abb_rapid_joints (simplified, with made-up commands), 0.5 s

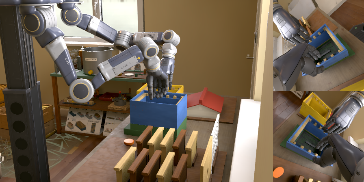R joints 11 35 -25 85 39 -96 -47, 500 -80 196, -4 -12 -99, 33 93 -13, 29, tips 15 25 124, 21 68 126, 4 69 125, -13 69 121, -27 72 110. L joints 18 63 -64 56 82 -86 -77, 539 64 192, 4 12 -99, 29 95 13, 29, tips 15 -24 124, 21 -69 126, 4 -69 126, -12 -69 121, -28 -71 109. Torso joints 726. Base. Camera 550 -1387 605, -9 95 -28, 100 9 -2
T_ROB_R: MoveAbsJ [10.9,34.8,-25.2,84.6,38.8,-96.2,-46.6], v10, fine, tool0;
T_ROB_R: g_MoveTo 28.6;
T_ROB_R: Set_thumb [15.4,25.4,124.3];
T_ROB_R: Set_index [20.8,68.4,125.5];
T_ROB_R: Set_middle [4.3,69.4,125.3];
T_ROB_R: Set_ring [-12.5,69.3,121.3];
T_ROB_R: Set_little [-27.0,72.0,109.5];
T_ROB_L: MoveAbsJ [17.8,63.0,-64.3,55.9,82.3,-86.5,-76.7], v10, fine, tool0;
T_ROB_L: g_MoveTo 29.3;
T_ROB_L: Set_thumb [15.0,-24.5,124.5];
T_ROB_L: Set_index [21.1,-68.8,125.7];
T_ROB_L: Set_middle [3.8,-68.7,125.6];
T_ROB_L: Set_ring [-12.2,-69.1,121.5];
T_ROB_L: Set_little [-28.0,-71.2,109.3];
Set_torso [725.8];
Set_base [0.0,0.0,0.0];

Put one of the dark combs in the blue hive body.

T_ROB_R: MoveAbsJ [13.6,28.0,-22.7,94.2,31.0,-93.3,-33.7], v80, fine, tool0;
T_ROB_R: g_MoveTo 28.7;
T_ROB_R: Set_thumb [15.9,24.7,124.3];
T_ROB_R: Set_index [20.8,68.4,125.6];
T_ROB_R: Set_middle [4.3,69.8,125.4];
T_ROB_R: Set_ring [-12.6,69.3,121.3];
T_ROB_R: Set_little [-27.0,71.8,109.5];
T_ROB_L: MoveAbsJ [28.6,62.3,-63.3,67.7,83.1,-90.4,-69.0], v150, fine, tool0;
T_ROB_L: g_MoveTo 29.1;
T_ROB_L: Set_thumb [14.9,-24.6,124.5];
T_ROB_L: Set_index [21.1,-68.7,125.7];
T_ROB_L: Set_middle [3.8,-68.6,125.7];
T_ROB_L: Set_ring [-12.2,-69.0,121.5];
T_ROB_L: Set_little [-28.0,-71.1,109.3];
Set_base [0.0,0.2,0.0];
